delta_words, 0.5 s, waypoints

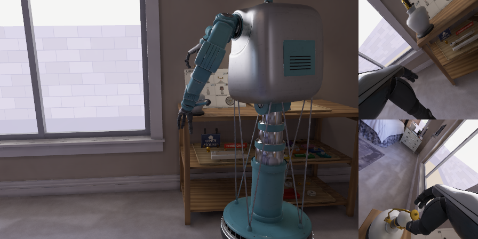R 91 57 1735, 0 100 0, -96 0 28, 46, tips 15 16 125, 24 77 126, 6 77 125. L 27 358 1363, 0 100 0, 40 0 -92, 96, tips 15 12 123, 21 -106 124, 4 -106 125. Base. Camera 1097, 0 22 98, 100 2 0

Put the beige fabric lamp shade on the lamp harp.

R right 9 up 36 away 2 tipaway 0 open 1t500500500i500500500m500500500 L right 0 B500500500
